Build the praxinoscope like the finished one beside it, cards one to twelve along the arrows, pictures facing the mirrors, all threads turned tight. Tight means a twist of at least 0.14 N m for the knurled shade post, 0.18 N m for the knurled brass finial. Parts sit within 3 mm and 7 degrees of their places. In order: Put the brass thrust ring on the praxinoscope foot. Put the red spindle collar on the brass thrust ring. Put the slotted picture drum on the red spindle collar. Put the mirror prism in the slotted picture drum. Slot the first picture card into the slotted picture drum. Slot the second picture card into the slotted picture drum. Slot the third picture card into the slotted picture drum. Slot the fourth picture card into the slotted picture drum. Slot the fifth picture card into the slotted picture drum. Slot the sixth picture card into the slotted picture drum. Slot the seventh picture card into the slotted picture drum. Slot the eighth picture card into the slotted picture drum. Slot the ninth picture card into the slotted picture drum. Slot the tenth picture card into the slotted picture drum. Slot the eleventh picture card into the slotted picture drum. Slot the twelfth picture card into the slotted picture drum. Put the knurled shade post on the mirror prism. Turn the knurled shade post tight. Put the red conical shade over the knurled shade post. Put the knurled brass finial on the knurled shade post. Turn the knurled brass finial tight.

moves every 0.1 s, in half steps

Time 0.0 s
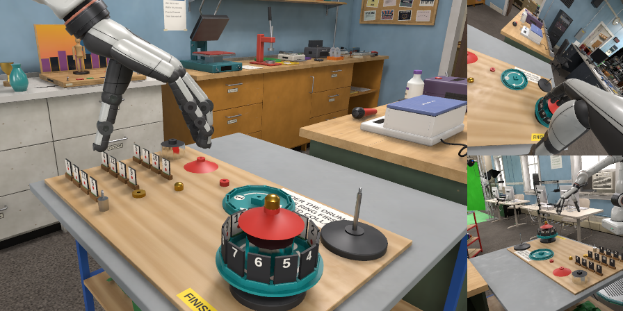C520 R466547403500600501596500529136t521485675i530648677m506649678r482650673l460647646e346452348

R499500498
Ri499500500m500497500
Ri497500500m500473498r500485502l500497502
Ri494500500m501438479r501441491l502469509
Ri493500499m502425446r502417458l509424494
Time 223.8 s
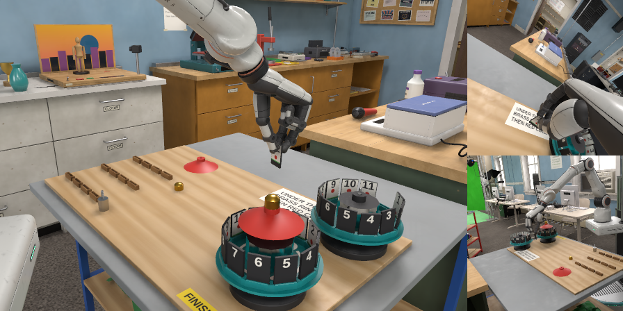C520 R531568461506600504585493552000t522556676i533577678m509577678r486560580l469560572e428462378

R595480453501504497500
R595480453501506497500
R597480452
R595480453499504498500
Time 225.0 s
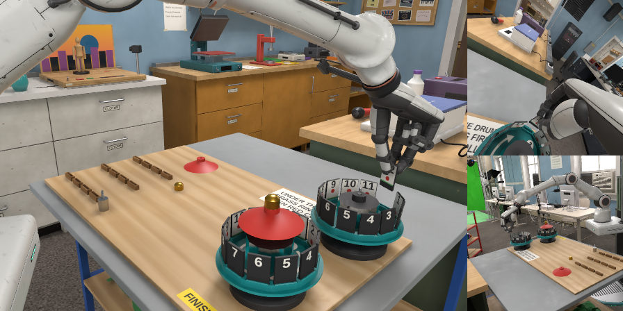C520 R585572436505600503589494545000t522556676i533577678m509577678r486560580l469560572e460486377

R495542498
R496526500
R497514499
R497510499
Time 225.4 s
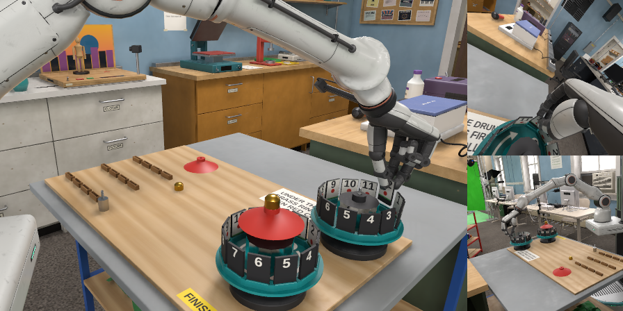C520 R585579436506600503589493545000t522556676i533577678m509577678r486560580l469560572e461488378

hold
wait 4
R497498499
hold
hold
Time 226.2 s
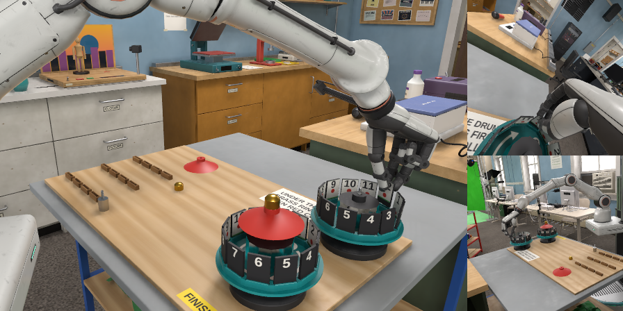C520 R585580436506600503589493545000t522556676i533577678m509577678r486560580l469560572e461488378

hold
R496498497496496497500
R495500498494494496500
R496502500495494498500
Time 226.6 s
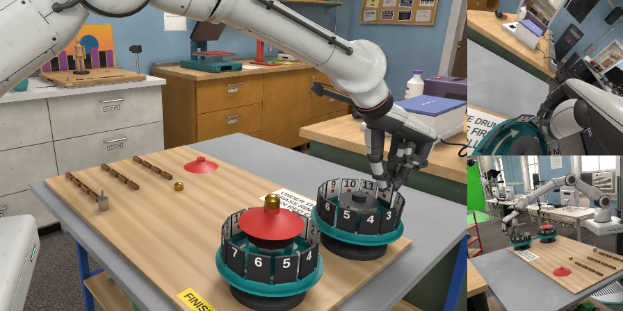C520 R584580436508600501588493547000t522556676i533577678m509577678r486560580l469560572e461487378

R499506498
R498512496
R498516496
R499510498
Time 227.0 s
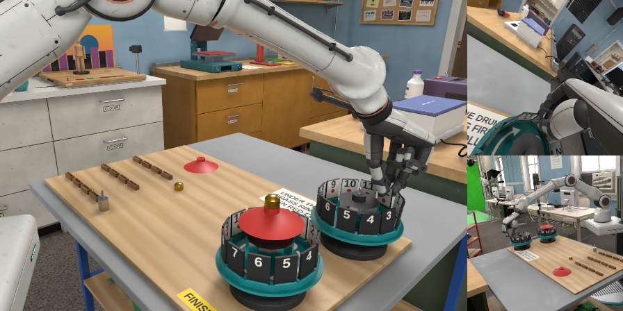C520 R584583436508600500587493548000t522556676i533577678m509576678r486560580l469560572e462488378

hold
hold
hold
Rt500507498i500497499m499496499
Rt500502500i500499500m500499500
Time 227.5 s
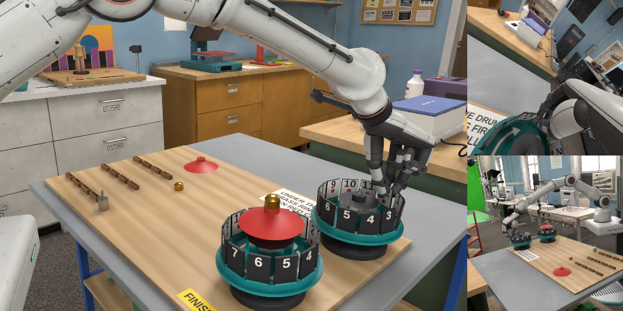C520 R584583436508600500587493548000t522556677i534577678m509577678r486560580l469560572e462489379

Rt500499500i500501500m500501500
Rt500499500i500501500
Rt500499500i500502500m500502500
Rt500498500i500503500m500503500
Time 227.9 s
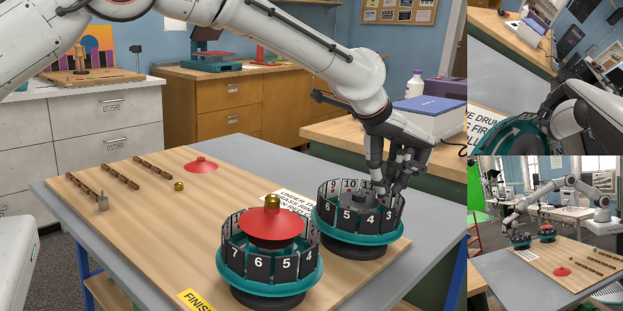C520 R584583436508600500587493548004t521554677i534580678m509579678r486560580l469560572e462489379

Rt500494500i500506500m500507500r500499502l500499502
Rr500496504
Ri500503500r500498508l501497507
Rr500499506l501499504
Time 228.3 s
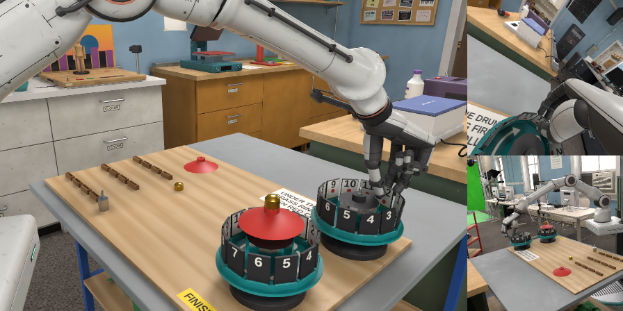C520 R584583436508600500587493548015t521548677i534585678m509585678r486557586l469557577e462489379

Rr500500504l501498507
Rr500500503l501499506
R499490498r500500503l501498504
R499464498r500500503l500500502
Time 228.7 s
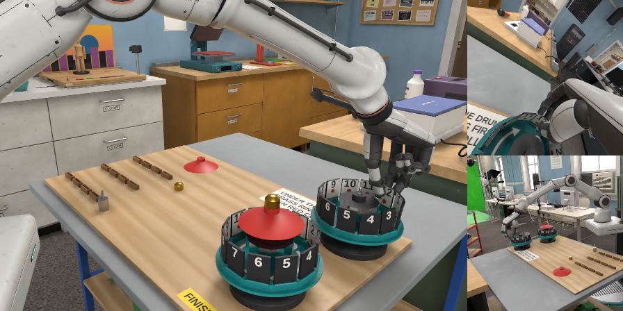C520 R584582436508600500587493548015t521548677i534585678m509585678r486557590l470555583e462489379

R499438498r500500503l500500501
R496432497r500500503
R496444497
R499468498
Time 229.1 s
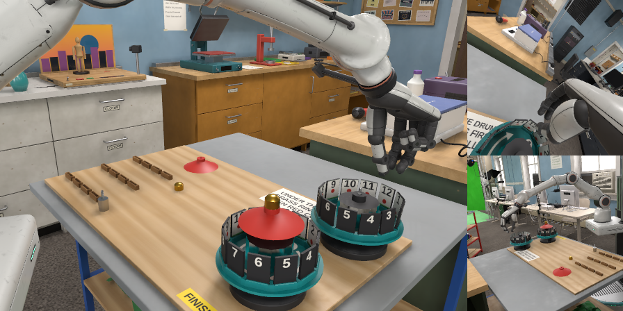C520 R584569436508600500587493548015t521548677i534585678m509585678r486557593l470555584e459485377

hold
hold
R497498499
hold
Rt500493501i500510503m499496496
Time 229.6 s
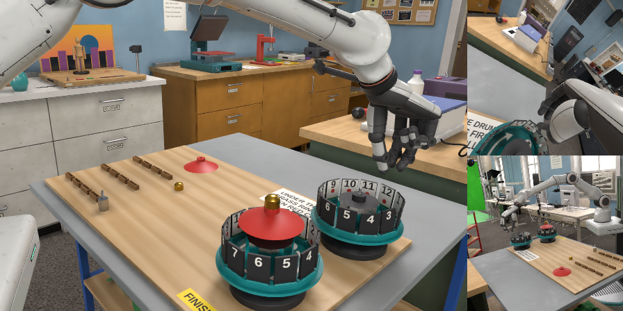C520 R584569436508600500587493548016t521548677i534585678m509585678r486557594l470555584e459485377

R499498498t499474504i498530505m498481479
Rt500457502i495546502m499475453
Rt501453498i491548496m501486443
Rt501462495i493533494m502499455
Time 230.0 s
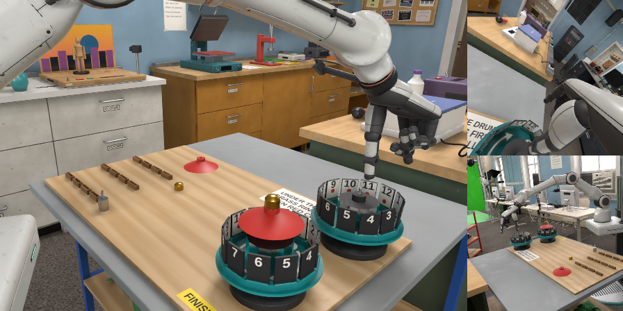C520 R584569436508600500587493548080t522499679i527640679m508561620r486557594l470555584e459485378

Ri493515495m501502477
hold
hold
hold
R493498499t500503501i500498501
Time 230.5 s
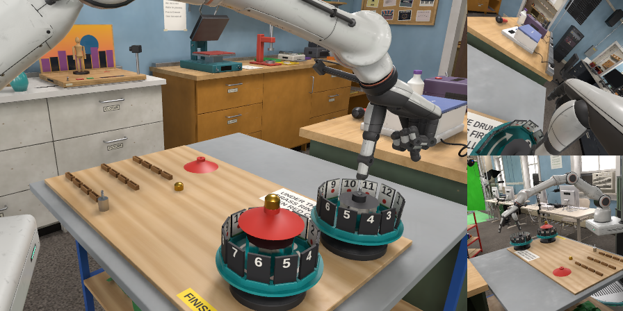C520 R584569436508600500587493548099t522485675i522648676m509562606r486557594l470555584e459485378

R470502502t500510501i500487502
R441504508t500515501i500482502
R416506512501500502500t500512500i500486500
R401510513t500510500i500489500
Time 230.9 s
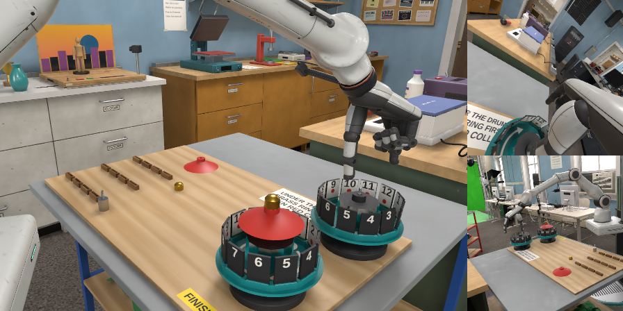C520 R573570438508600501587493548075t522500677i522631678m509562606r486557594l470555584e452477377

R395512514499500503500t500512500i500488500
R396512515t500513500i500487500
R393512515t500511500i500488500
R397512515498500505500t500510500i500488500
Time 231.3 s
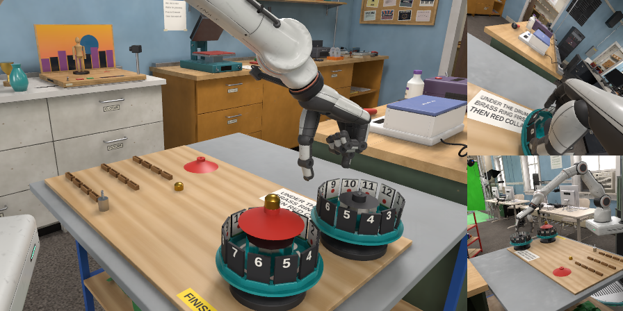C520 R550573441508600501588493548053t522514677i522615678m509562606r486557594l470555584e437466375

R396512515t500510500i500488500
R393514515t500510500i500488500
R396512513t500510500i500489500
R397512515498498505500t499510500i499495500
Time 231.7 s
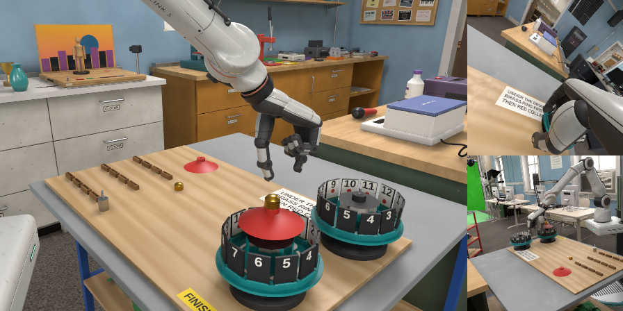C520 R528576444506600501588494548033t522526677i522600678m509562606r486557594l470555584e425459373

R396514515t499510500i499496500
R394514516t500507499i500490498m500500498r500500499l501500499
R396514515500500504500t500501500i500498500m500501500r499500500l501500500
R396514515t500503499i500497499
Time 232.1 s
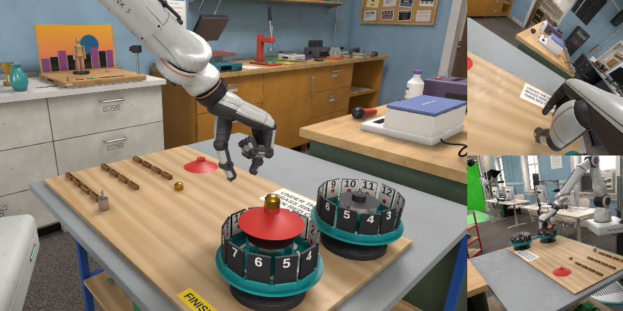C520 R505579448504600500587496548020t521536676i522593677m509562604r486557593l470555584e414455370

R393514515t501515497i502488497m500500498r500501497l500500498
R395514514499500503500t500501500i500502500m500500501r500500501l500500501
R397514515498500505500m500500501r500500501l500500501
R399516514
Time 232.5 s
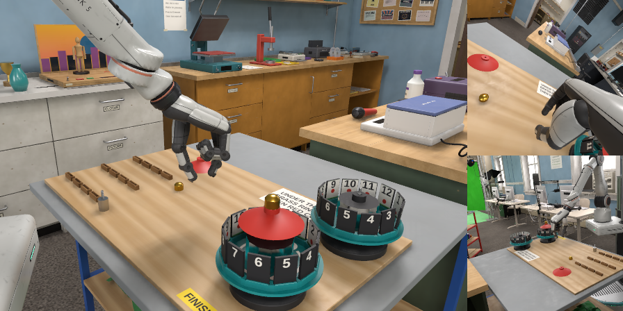C520 R481582451503600500588497548017t521539676i522594677m509562605r486557593l470555584e406453367

R397516515
R396514515
R398514516500500504500
R396514515
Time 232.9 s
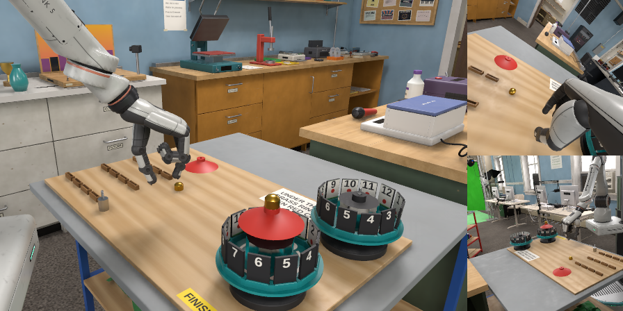C520 R459586455502600500588498548021t521537676i522596678m509562606r486557594l469555585e400452365

R396514515
R400514515498498505500
R397514515
R404514514
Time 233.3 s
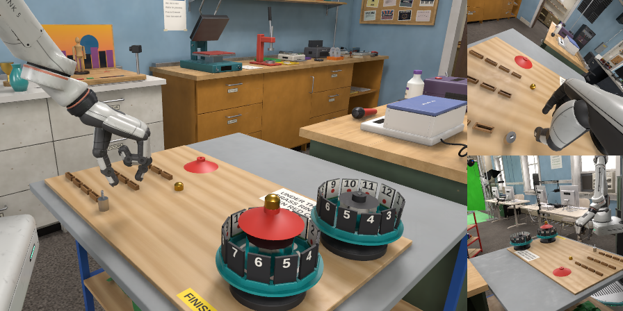C520 R436589458501600500588499548021t521537676i522596678m509562606r486557594l469555585e397452365

R421514512
R442514510
R470514507500500504500
R490516503
